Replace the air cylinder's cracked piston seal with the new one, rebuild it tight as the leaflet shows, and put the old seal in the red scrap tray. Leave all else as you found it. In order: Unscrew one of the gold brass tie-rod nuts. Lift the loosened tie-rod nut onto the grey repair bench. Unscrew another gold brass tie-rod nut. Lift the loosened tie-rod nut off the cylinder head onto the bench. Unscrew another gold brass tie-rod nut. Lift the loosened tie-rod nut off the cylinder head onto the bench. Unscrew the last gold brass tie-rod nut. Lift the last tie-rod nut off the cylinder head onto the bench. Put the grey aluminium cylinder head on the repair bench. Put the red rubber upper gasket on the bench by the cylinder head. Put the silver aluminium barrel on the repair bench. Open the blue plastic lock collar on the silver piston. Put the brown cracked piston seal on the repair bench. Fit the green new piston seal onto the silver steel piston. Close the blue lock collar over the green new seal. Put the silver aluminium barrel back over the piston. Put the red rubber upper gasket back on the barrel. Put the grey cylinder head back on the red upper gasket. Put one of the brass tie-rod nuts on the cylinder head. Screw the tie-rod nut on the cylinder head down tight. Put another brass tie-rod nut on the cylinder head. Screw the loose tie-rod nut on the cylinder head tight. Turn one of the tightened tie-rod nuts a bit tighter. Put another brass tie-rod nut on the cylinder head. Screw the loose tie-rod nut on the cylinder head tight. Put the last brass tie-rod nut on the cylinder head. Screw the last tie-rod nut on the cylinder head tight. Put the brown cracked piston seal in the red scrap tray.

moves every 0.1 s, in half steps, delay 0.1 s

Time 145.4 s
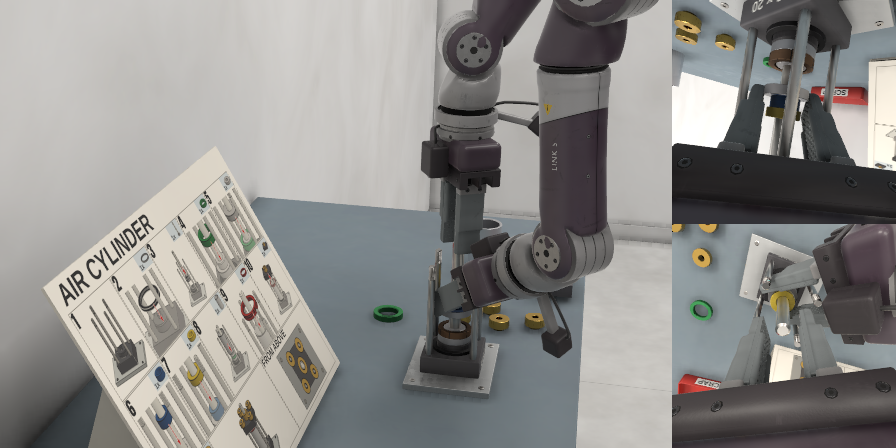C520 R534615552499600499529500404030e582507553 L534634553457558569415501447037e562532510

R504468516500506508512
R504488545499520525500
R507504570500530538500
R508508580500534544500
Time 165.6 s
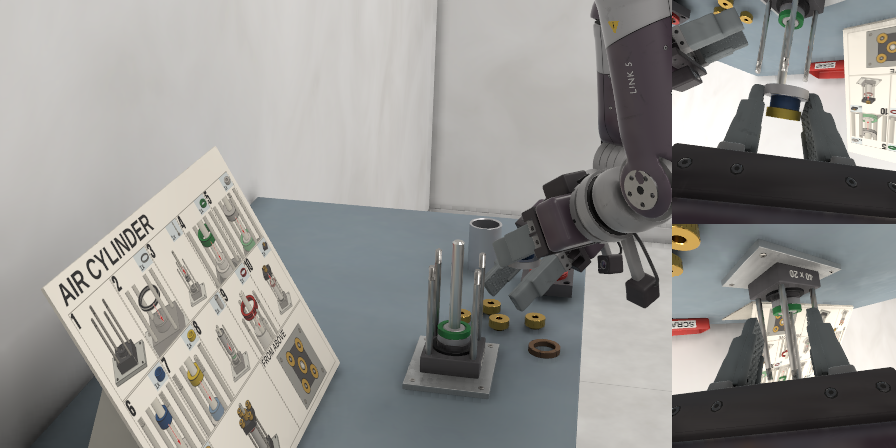C520 R551634562430557457553500415042e592532587 L548609530457558569415501447037e566507493

R502448552499530499500
R482466555500546497500
R467476555500554497500
R463480557502554496500 L499498501
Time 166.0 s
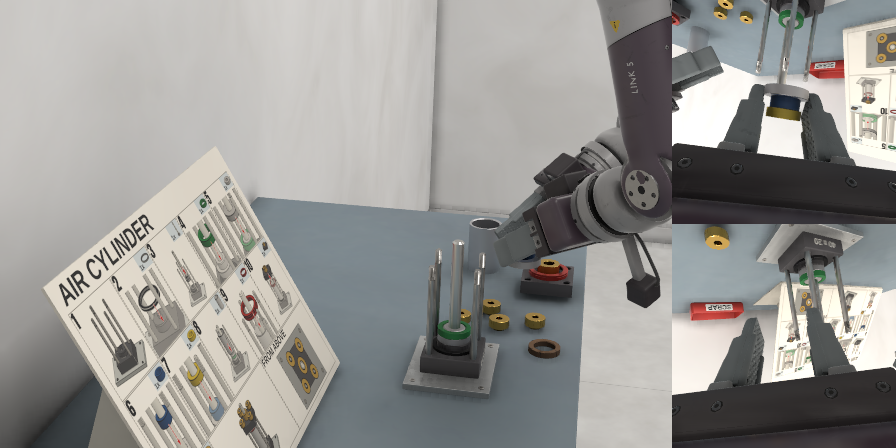C520 R553624572425558468539500408042e598521589 L549609530457558569415501447037e566507493

R460480559502556496500 L491498517
R461482561503556497500 L482498533
R468484562503556497500 L474498543
R474486566502554496517 L471498546
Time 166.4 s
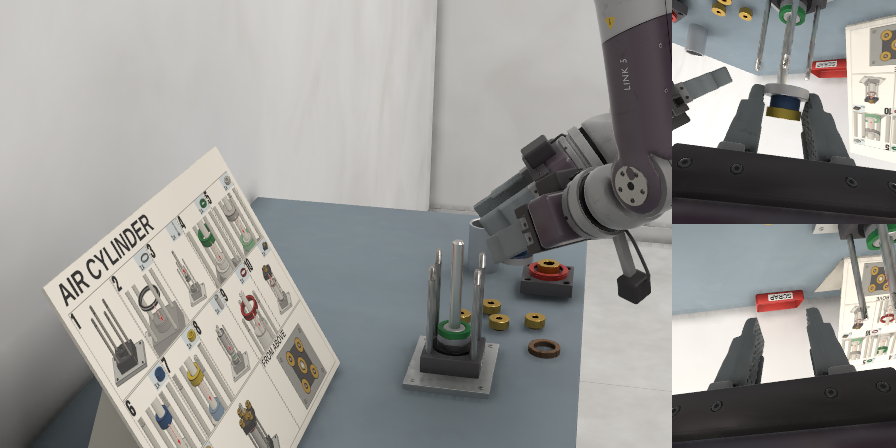C520 R544620585420560502497500400042e595516582 L546609533457558569415501447037e567507496

R483492564499546484500 L474500543
R495498565493538471500 L474498543
R509504568486528461500 L474498543
R520510572480522455500 L473496544
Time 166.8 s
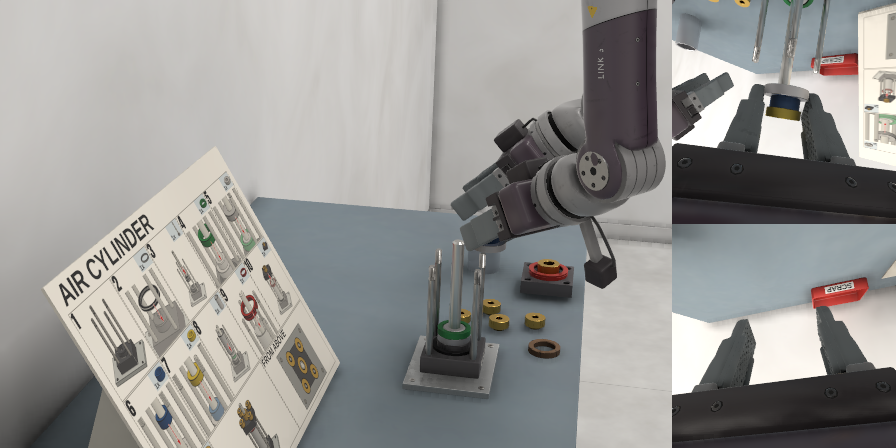C520 R541619599432568526465500406059e594511578 L540609543457558569415501447037e568507501

R526514572479520454500 L473498544
R530514570478520452500 L476498542
R530512570475520452500e490506551 L485498525
R529510569472520455500e487520556 Le497500506
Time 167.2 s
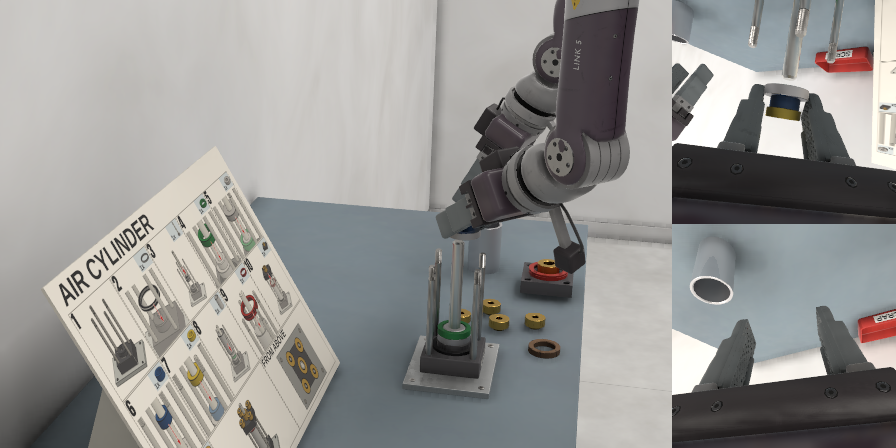C520 R546622614461589522452500412059e594508586 L534609552457558569415501447037e568508505

R530512568470518456500
R530518559473516459500
R521534543481510471500
R512548524491504484500
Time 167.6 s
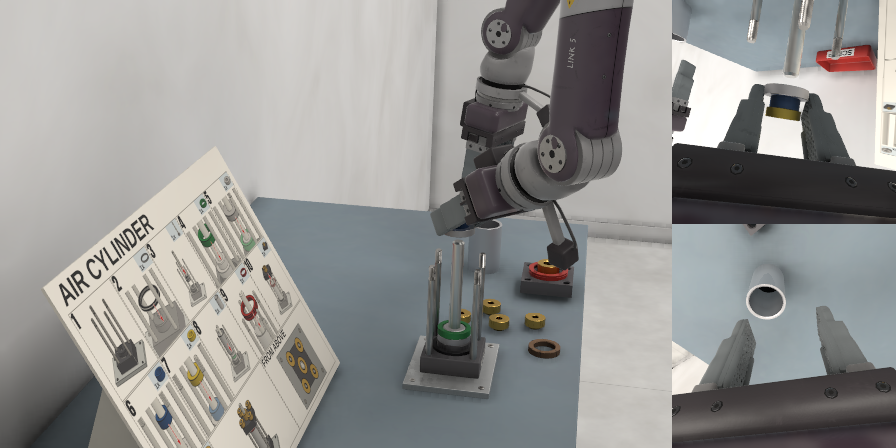C520 R552625628492600505441499420059e592515598 L534609554457558569415501447037e568508506

R505538509
hold
R502498496501500501500
hold
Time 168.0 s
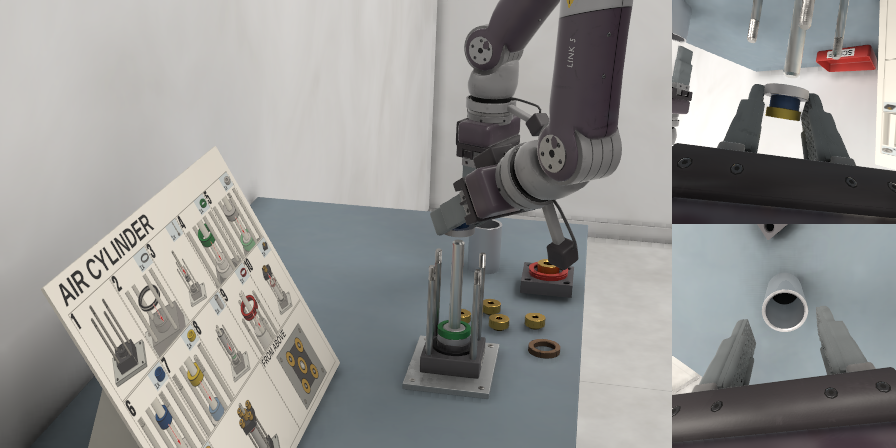C520 R553633632500600500439500421059e591524601 L534609554457558569415501447037e568508506

hold
hold
hold
R499498499
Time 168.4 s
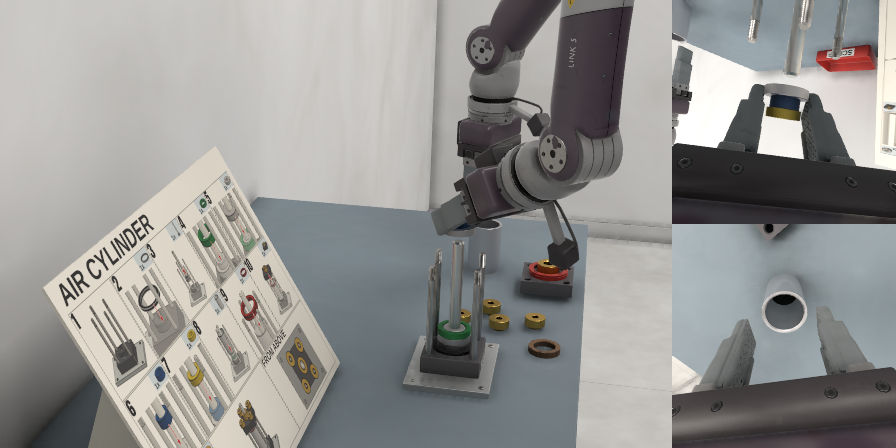C520 R553632631499600500439500421059e591524601 L534609554457558569415501447037e568508506

hold
hold
hold
L502506493
L505516490
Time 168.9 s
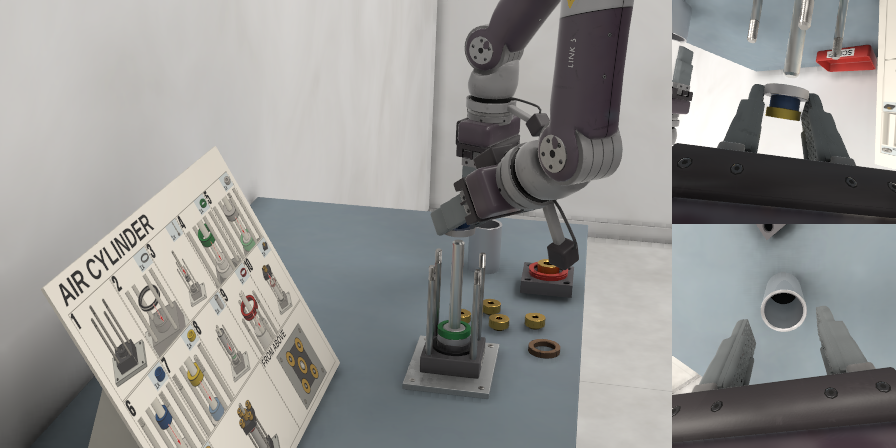C520 R553633632499600500439500421059e591524601 L534609554457558569415501447037e568508506

L505522490
L503524494
L502526496
L501528499
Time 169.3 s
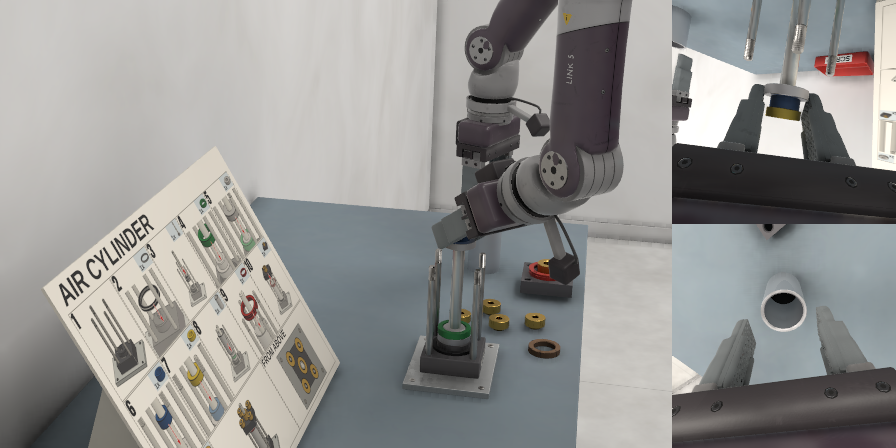C520 R553633632499600500439500421059e591524601 L534613552457558569415501447037e566512506

L503538497
L501552499
L501564499
L501570499
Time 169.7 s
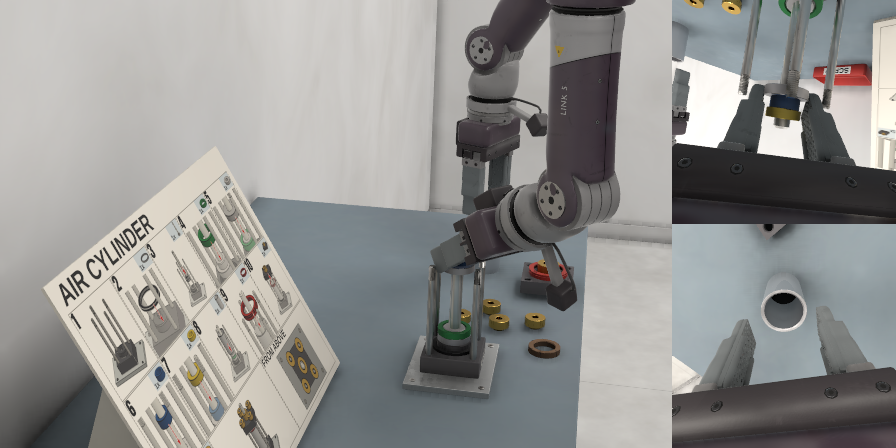C520 R553633632499600500439500421059e591524601 L534622553457558569415501447037e564520508

L500560497
L502548496
L503534497
L503522497
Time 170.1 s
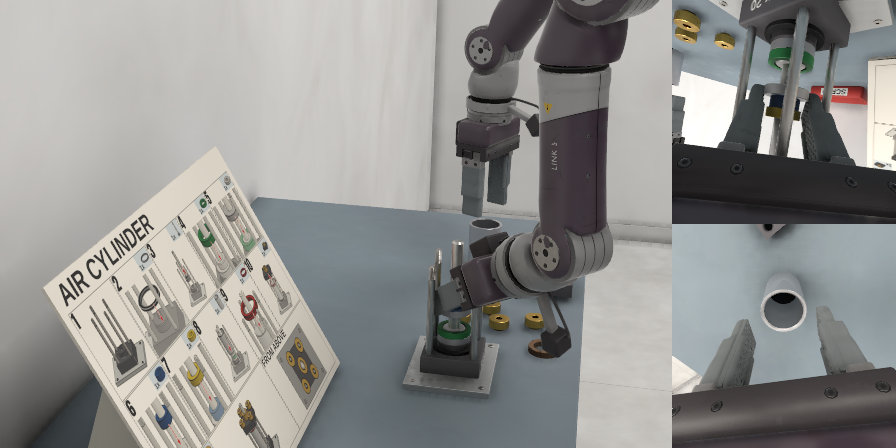C520 R553633632499600500439500421059e591524601 L534634553457558569415501447037e562533510

L501512499
L500504497497500500510
L502500496499500499505
L502496496500500500500
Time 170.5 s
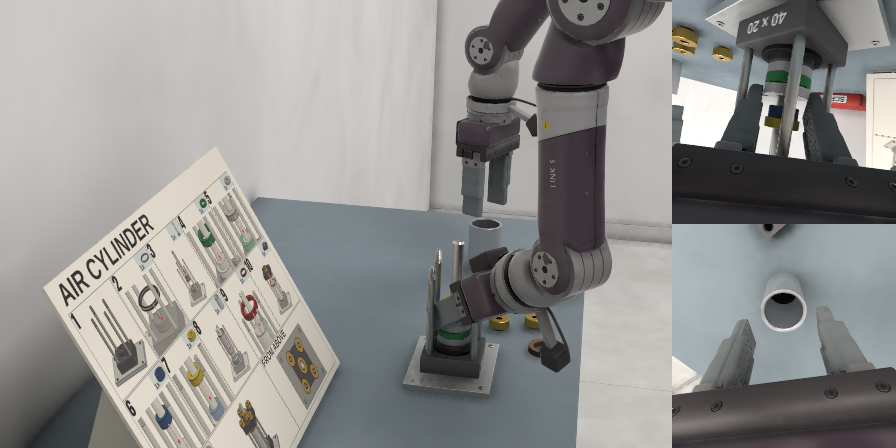C520 R553633632499600500439500421059e591524601 L534638553457559569415500447045e562536510

L500486497
L501478499
L501472499
L501474499
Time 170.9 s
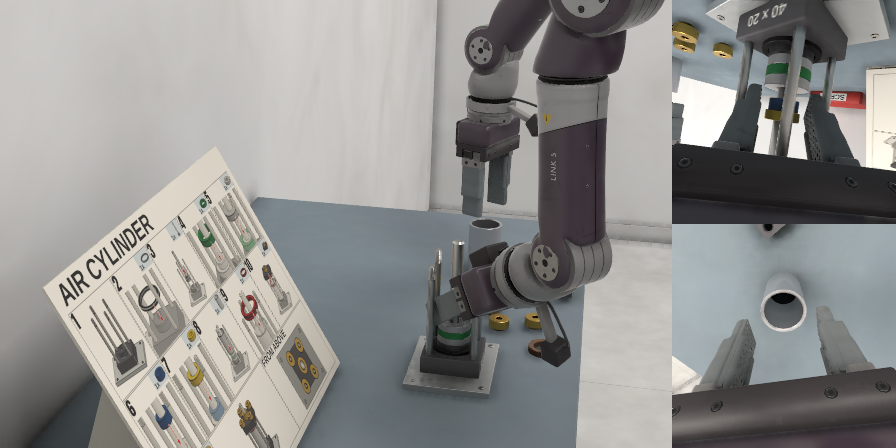C520 R553633632499600500439500421059e591524601 L534636553457559569415500447042e562534510

L500480500
hold
hold
L500498497500500500460
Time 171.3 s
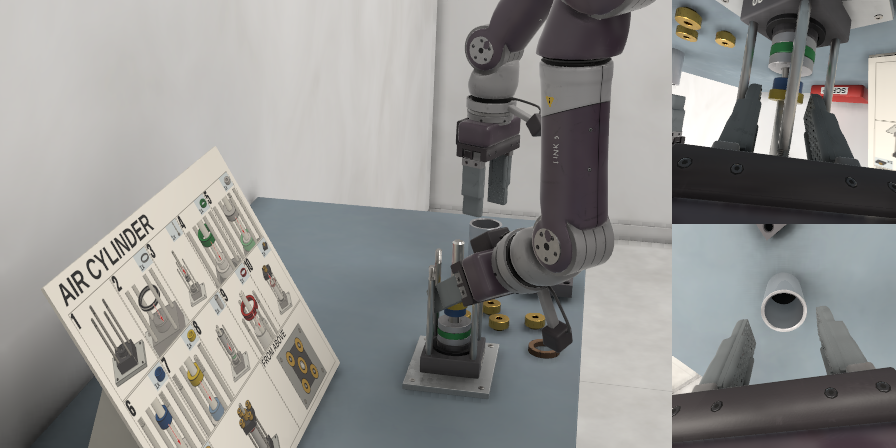C520 R553633632499600500439500421059e591524601 L534633553457559569415500447042e563530510

L500498497500500500460
L503498497500500500470
hold
L501500499
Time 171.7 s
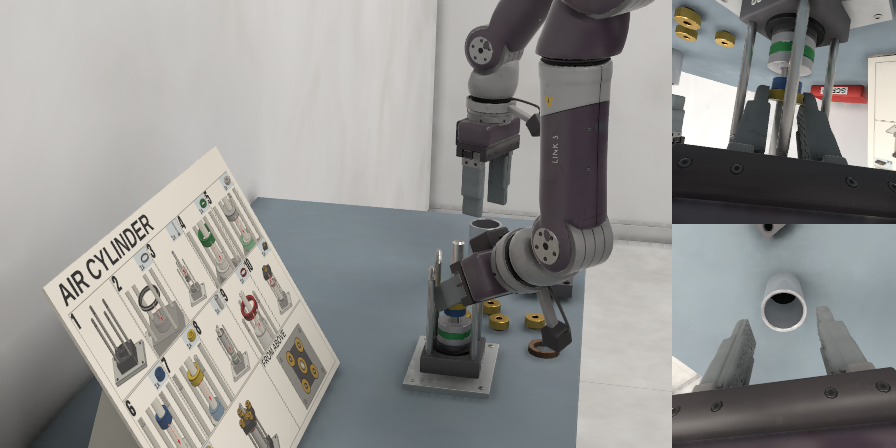C520 R553633632499600500439500421059e591524601 L534633553457559569415500447028e563530510

L500504497
L500508497
L500512497
R500498497 L500516497
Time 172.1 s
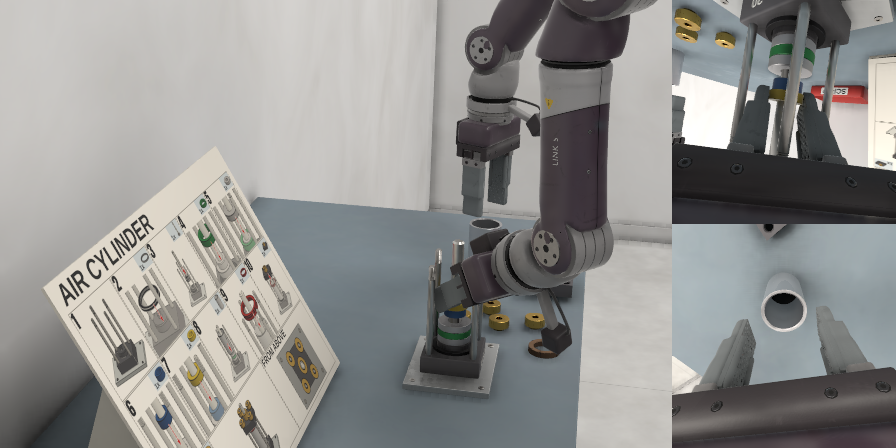C520 R553632632499600500439500421059e591524601 L534633553457559569415500447028e562531510

L502518496
L502520496
hold
hold
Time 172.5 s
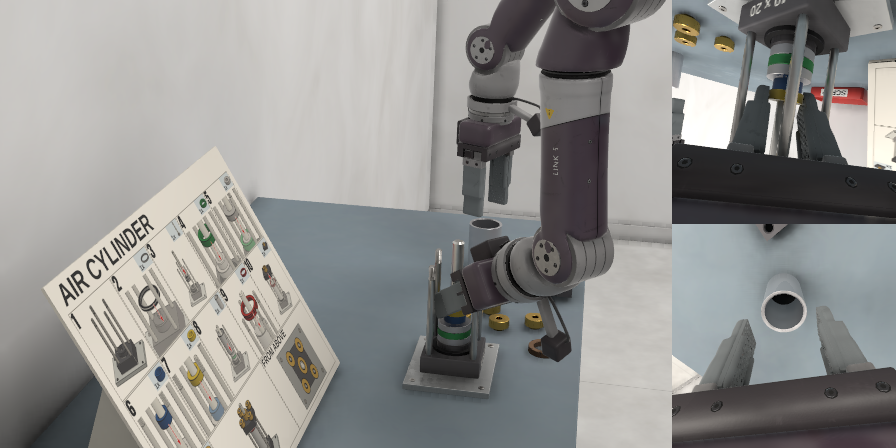C520 R553632631499600500439500421059e591525601 L534635553457558569415500447028e562534510

hold
L502506496497500500514
L502500496
L499500499
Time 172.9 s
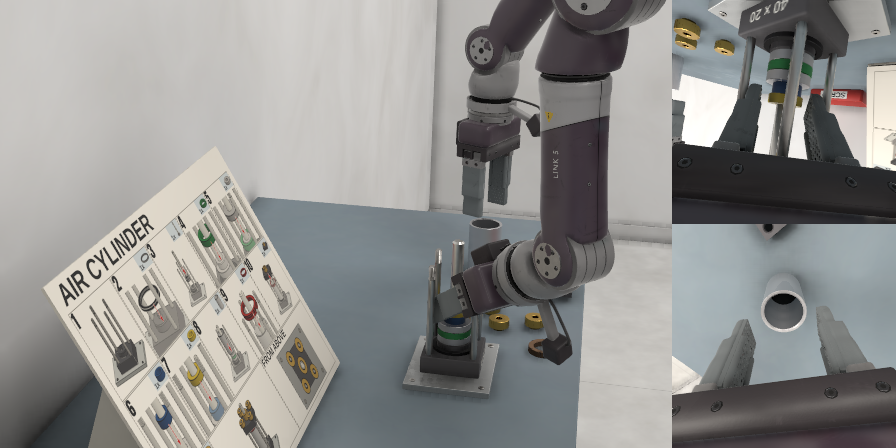C520 R553633631499600500439500421059e591525601 L534636553457558569415500447042e562534510

L503506497
L503512497
L501512499
L501508499
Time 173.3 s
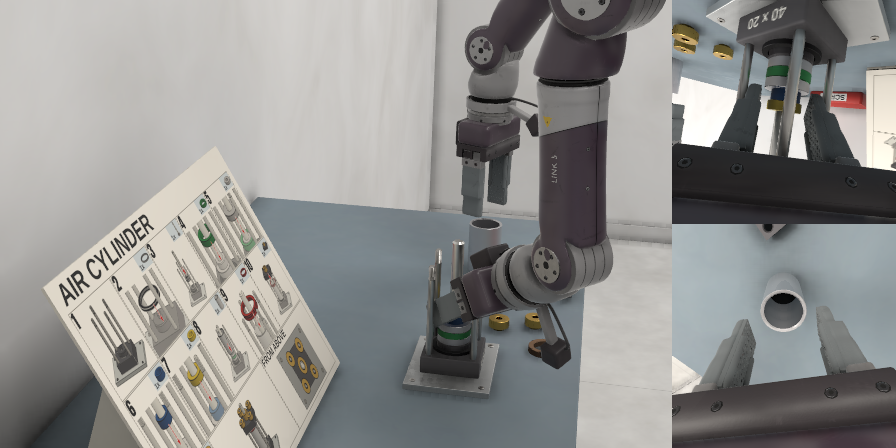C520 R553633631499600500439500421059e591524601 L534637553457558569415500447042e562535510

hold
hold
L500498497500500500460
L500498497500500500460
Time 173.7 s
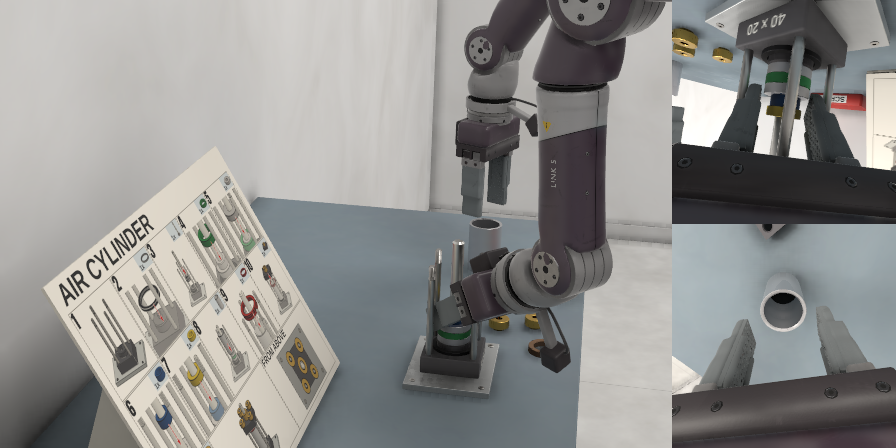C520 R553633631499600500439500421059e591524601 L534639553457558569415500447042e562536510

L501498499501500499460
L501498499501500499490
L500498497500500500490
L500496497500500500490
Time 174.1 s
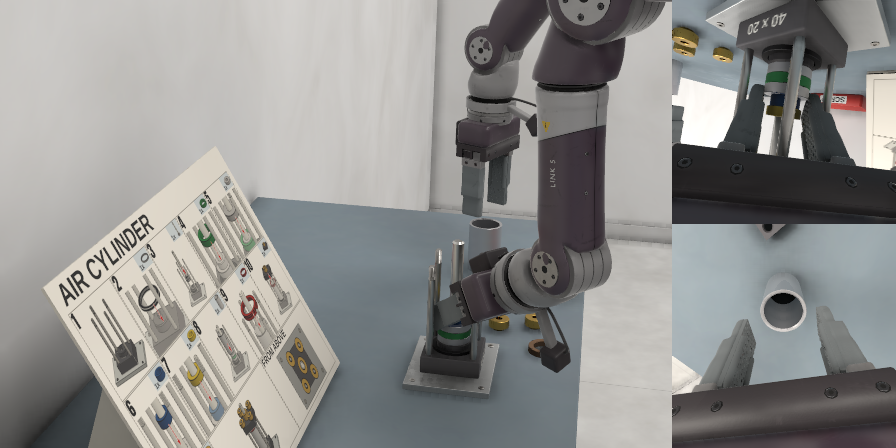C520 R553633631499600500439500421059e591524601 L534638553457558569415501447037e562536510

L501494499
L501492499
L501490499
hold
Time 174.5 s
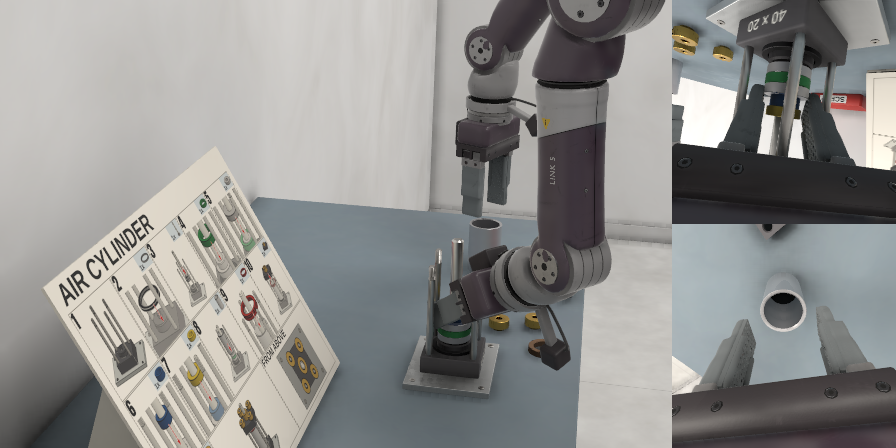C520 R553633631499600500439500421059e591524601 L534638553457559569415501447037e562536510

hold
hold
R504524496500502500500 L501502499
R506548495 L501506499
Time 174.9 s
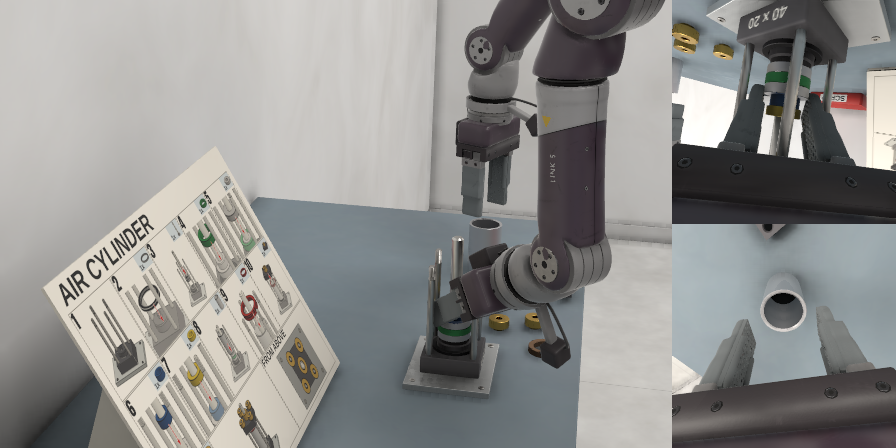C520 R553633632499600500439500421059e591524601 L534637553457559569415501447037e562535510

R506552495
R503536497 L500500497500500500510
R503518497 L502498496500500500505
R500506497
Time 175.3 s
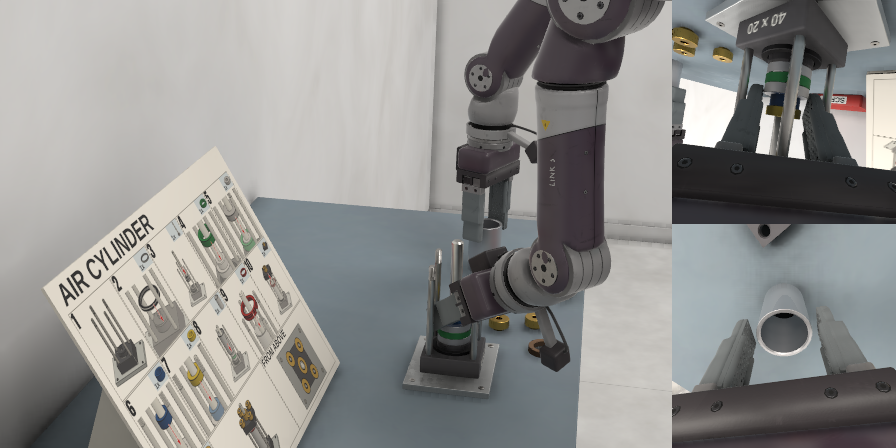C520 R553642631500600500438500421059e590532602 L534638553457559569415501447039e562536510

hold
hold
hold
R503496497500500500460
R503496497500500500460
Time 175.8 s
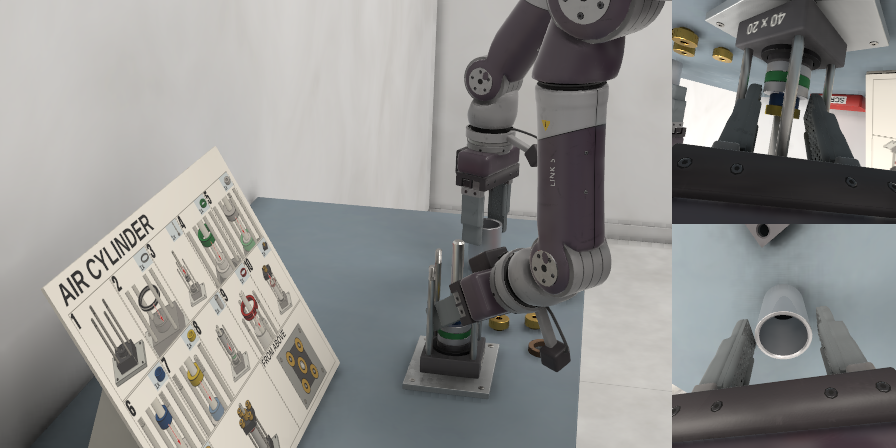C520 R553643631499600500438500421059e590533602 L534638553457559569415501447042e562536510

R501498499500500500460 L501498499
R501498499500500500490
R501498499500500500490 L508498488
R501498499500500500490 L521498467
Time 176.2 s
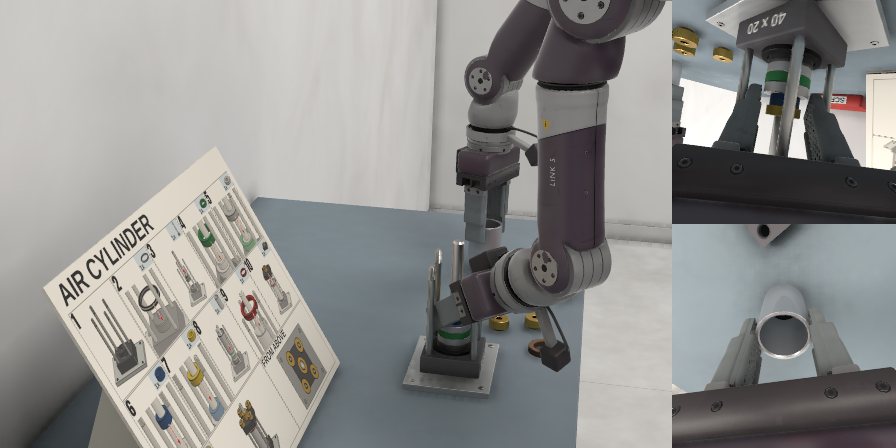C520 R553643631499600500438499421046e590533602 L534638553457559569415501447042e562536510

L533498450
L536498445
R500478497 L538498441
R501440499500498500500 L541496432501498501500
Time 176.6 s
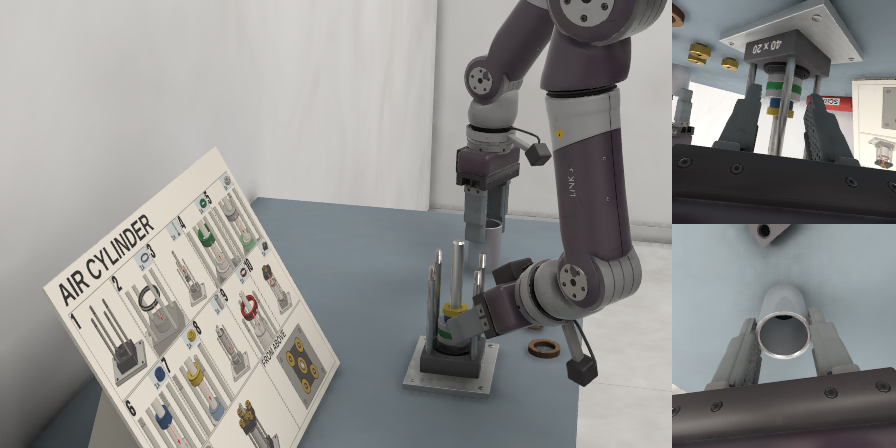C520 R553643631500600500438499421046e590533602 L540638543458559569415501447042e561536506

R502404496500494500500 L548496423
R502386493500492500500 L556496413
R497390473500490500500 L555496416
R489404444500488500500 L550496424
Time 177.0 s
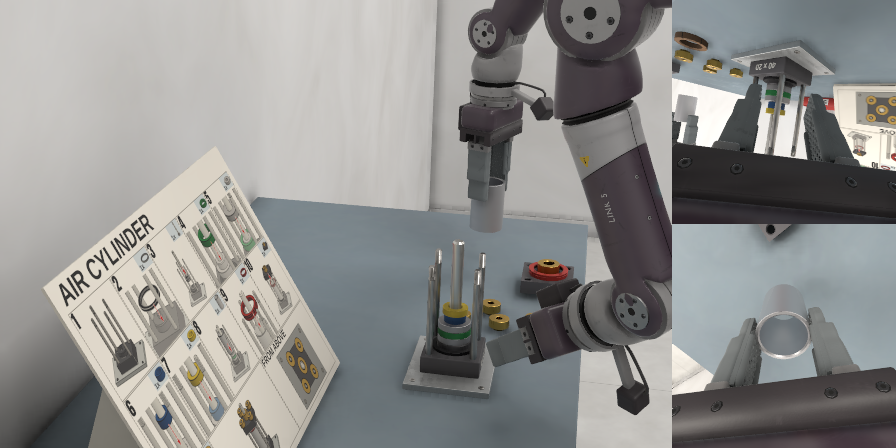C520 R553624630499600500442499419046e592519600 L550638527457559569416500446042e559538497

R483420417500488497500e501454469 L535498443e478518441
R480434402499488499500 L517498471
R480442396499490499500 L505500493
R478440397499490499500e497446438
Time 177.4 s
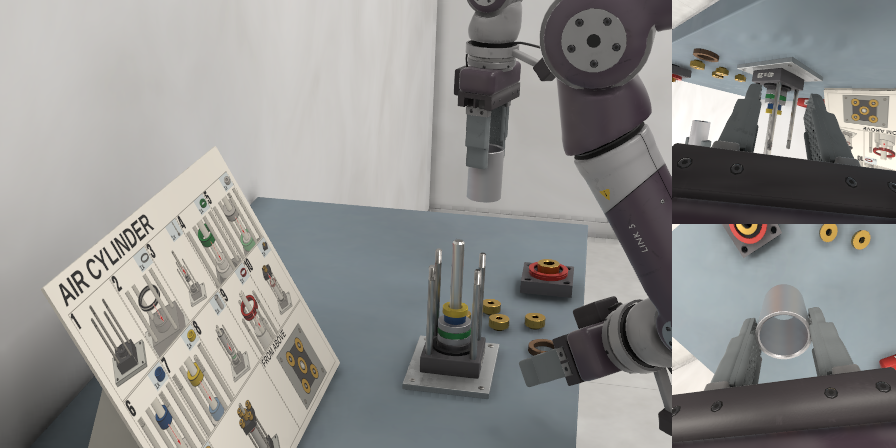C520 R549609613499600501449500414046e593505589 L556637518457558569416501447042e555541486

R478444397499488499500
R478442394499488501500
R480446393497488500500
R478444394499490499500
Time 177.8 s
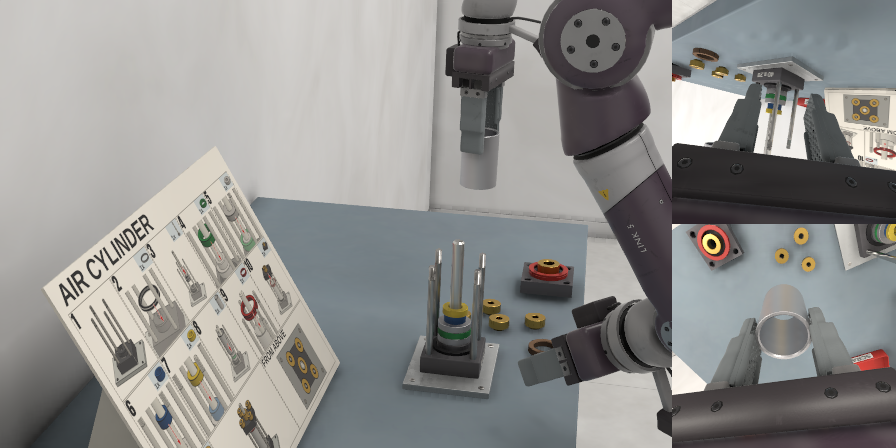C520 R544597592499600501456500410046e593494576 L556637518457558569415501447042e555541486

R478448394499490499500
R477456393499488501500
R474470390499488501500
R476488386499488499500
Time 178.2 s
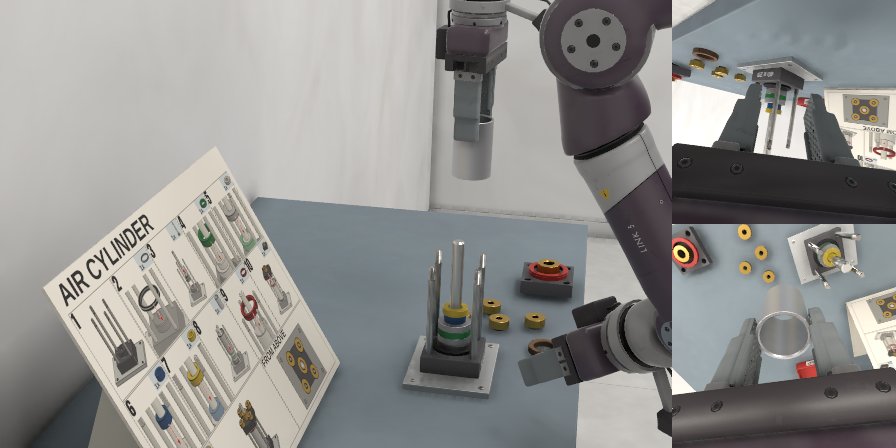C520 R539588571499600501463500407046e594489564 L556637518457558569415501447042e555541486

R480520402499490499500
R484560427499490501500
R492592456499488501500
R498608483499488501500
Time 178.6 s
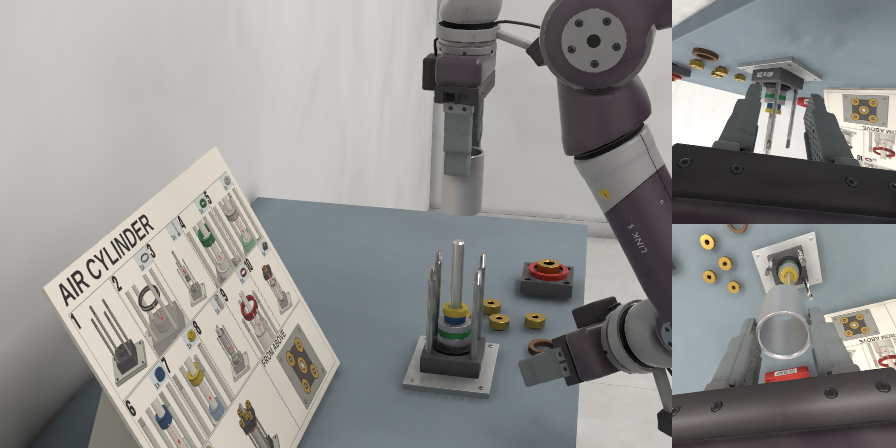C520 R534595553500600501470501405046e590493554 L556637518457558569416501447042e555541486

R502610496499490501500
R503598500499492501500
R504570499
R504534499500498503500
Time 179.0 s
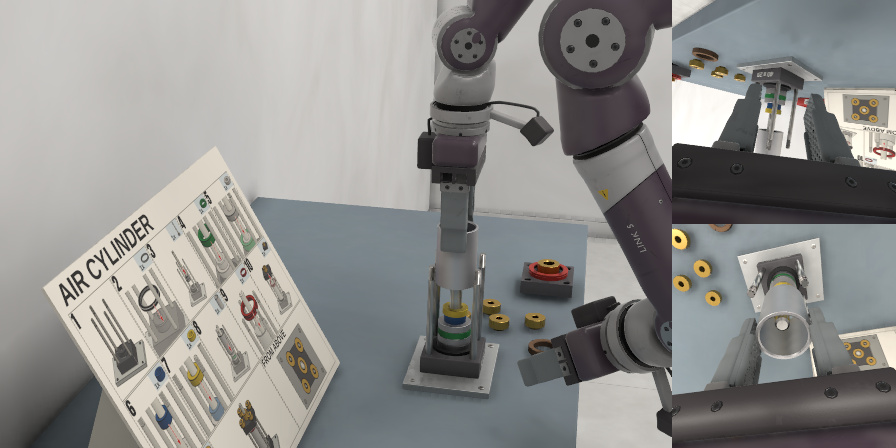C520 R534614551500600500477500403046e582507552 L555637518457558569416501447042e555541486

hold
R503498500
hold
hold
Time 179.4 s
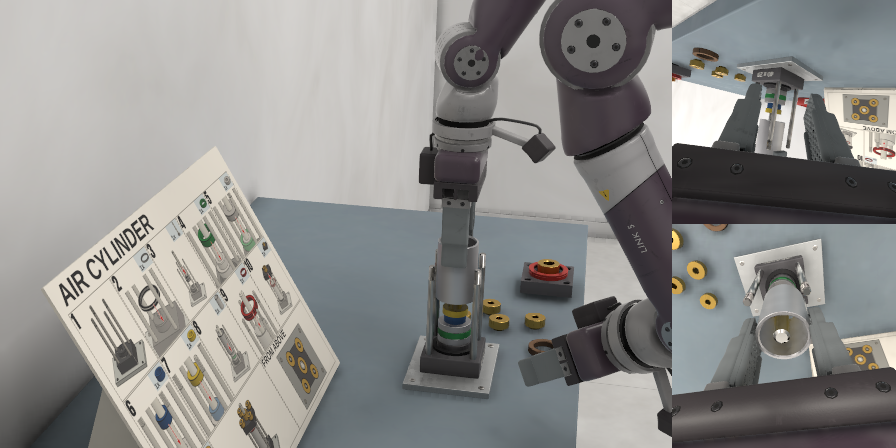C520 R534619551499600500477500403046e581509552 L556637518457558569415501447042e555541486

hold
R501498501 L501498501
R503498503 L503498503
hold
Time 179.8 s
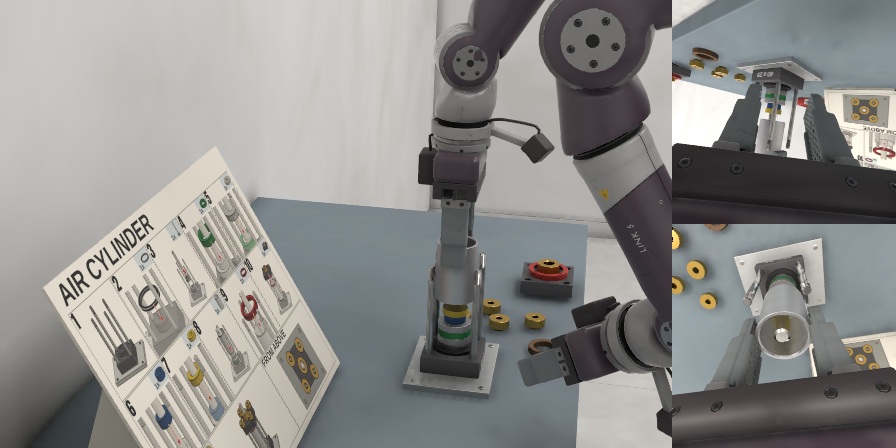C520 R534619551499600500477500403046e581510552 L555637518457558569415501447042e555541486

hold
hold
R504520499
R504540499
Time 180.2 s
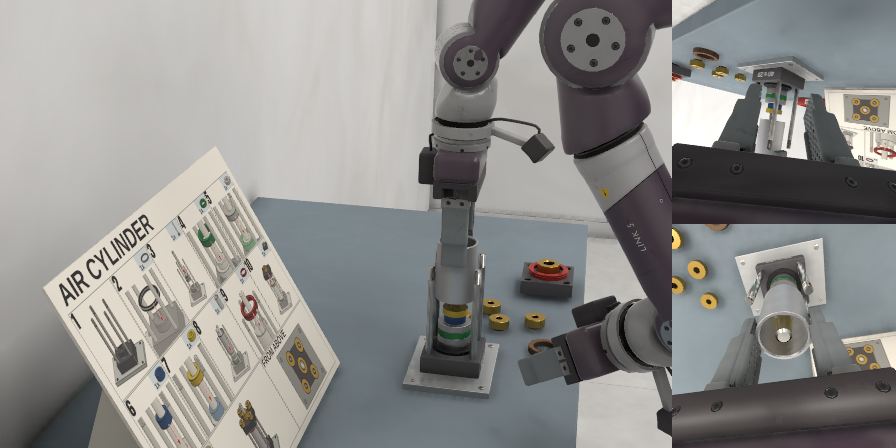C520 R534619552499600500477500403046e581510553 L556637518457558569415501447042e555541486

R504542499
R503530500500498500500
R503522500
R503520500
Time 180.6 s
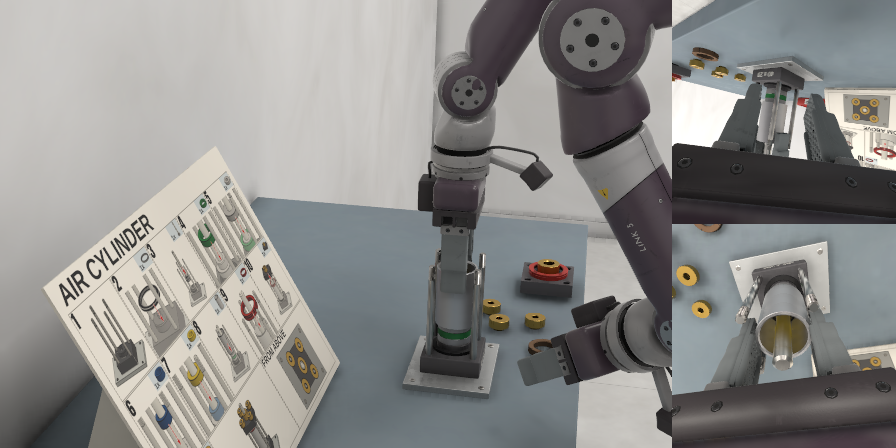C520 R534627551500600500478500402046e578516552 L555637518457558569415501447042e555541486

R503518500
R503520500
R503520500
R503518500
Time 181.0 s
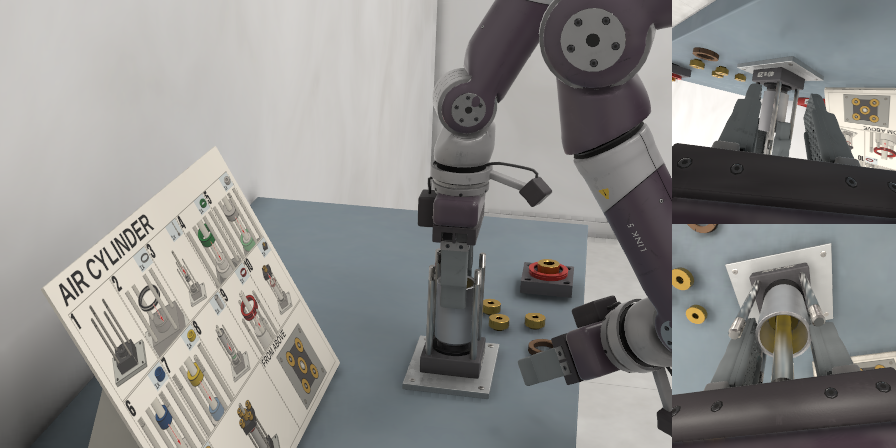C520 R534632551500600500478500402046e577519552 L556637518457558569415501447042e555541486

R503510500
hold
R503500500
hold
R503500500500500500513
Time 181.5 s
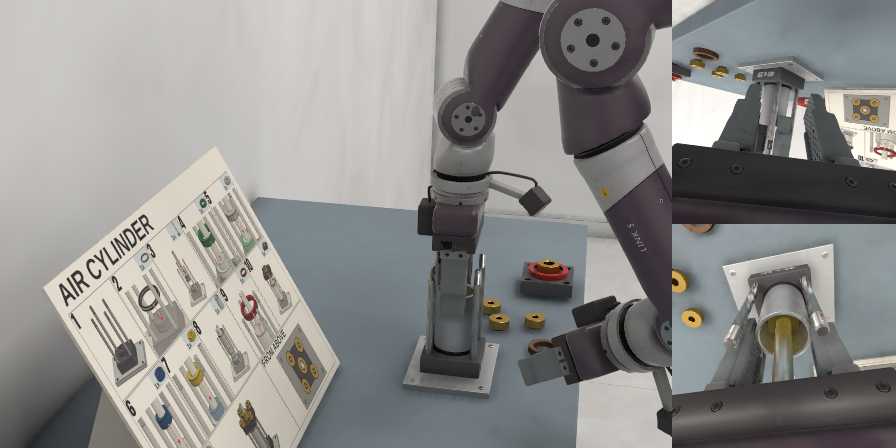C520 R534634551500600500478500402046e577521552 L556637518457558569415501447042e555541486

hold
hold
hold
R501492501
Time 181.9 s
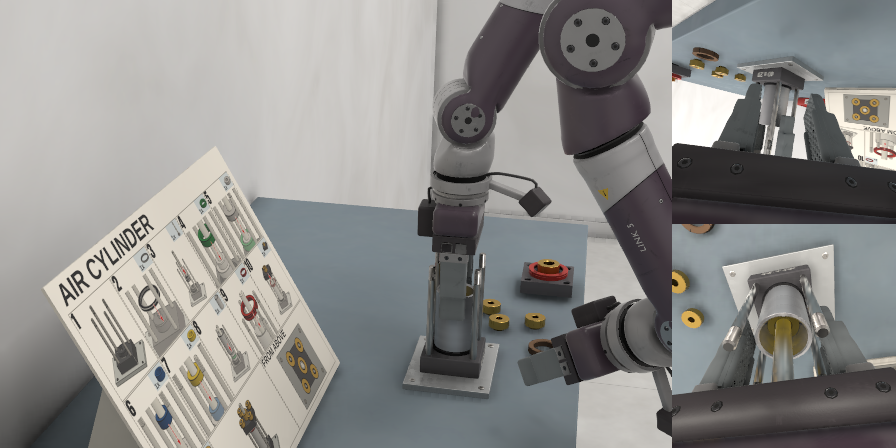C520 R534635551500600500478500402059e577522552 L556637518457558569415501447042e555541486

R501460501
R503424500
R503398500
R504390502500500500504
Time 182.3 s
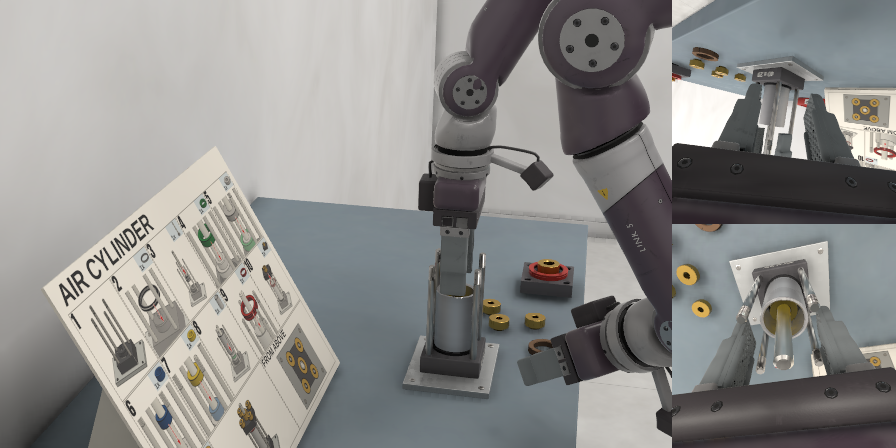C520 R534624552499600500478500402059e578515552 L555637518457558569415501447042e555541486

R511398515
R523414533
R542450562
R556482584
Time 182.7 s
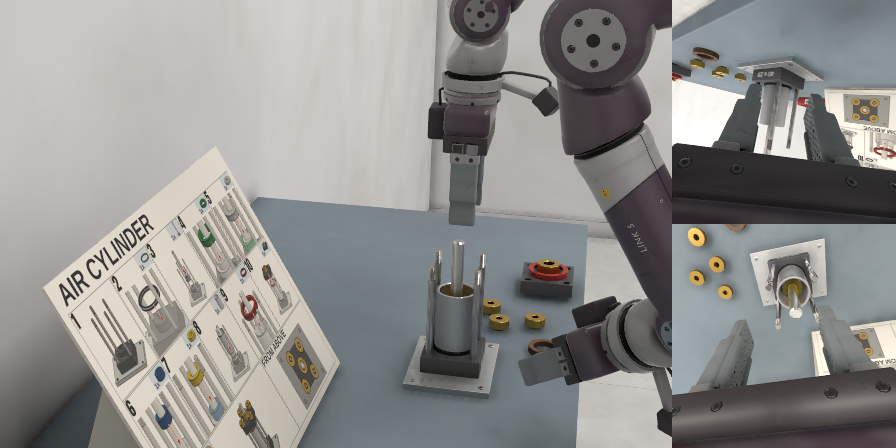C520 R537605556499600500478500402063e586500554 L556637518457558569415501447042e555541486

R563510594
R563526594
R560542591
R556552587
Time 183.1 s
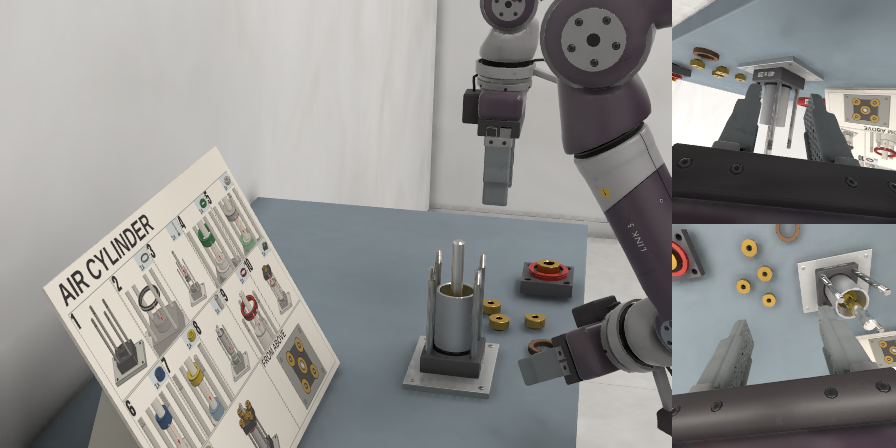C520 R548607573499600500478499402063e591495565 L556637518457558569415501447042e555541486

R556560584
R556562584
R555560583
R555560583
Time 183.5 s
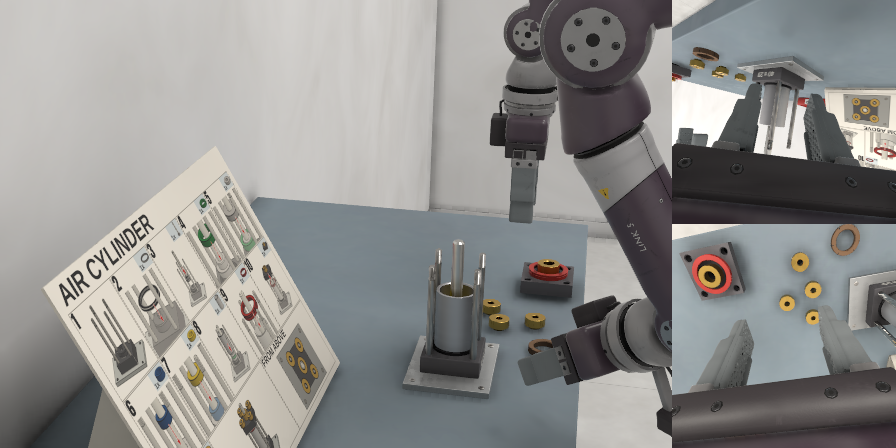C520 R560621592500600500478499402063e592501577 L556637518457558569415501447042e555541486

R555562583
R552564580
R540568558
R527568538
